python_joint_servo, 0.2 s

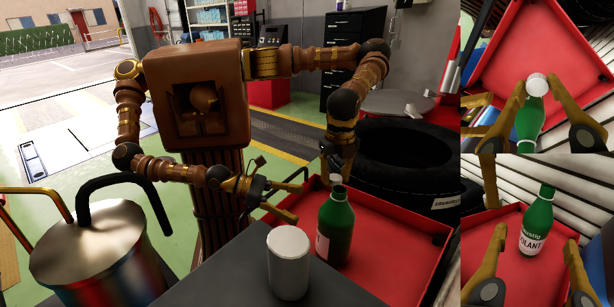R joints 58 -2 95 76 47 12 10, 455 279 940, 26 93 -26, 96 -26 0, 100. L joints 104 81 69 119 -92 -81 50, 371 396 951, 1 0 -100, -22 98 0, 36. Torso joints 430. Camera 955 197 1395, -85 -11 -51, -6 99 -12
right.servo_j([1.005, -0.031, 1.662, 1.322, 0.819, 0.217, 0.169])
right.gripper.move(0.100)
left.servo_j([1.816, 1.414, 1.198, 2.074, -1.612, -1.419, 0.875])
left.gripper.move(0.036)
torso.move(0.430)

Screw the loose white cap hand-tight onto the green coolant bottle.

right.servo_j([1.004, -0.032, 1.663, 1.323, 0.818, 0.217, 0.169])
left.servo_j([1.923, 1.396, 1.253, 2.058, -1.518, -1.551, 1.254])
left.gripper.move(0.000)
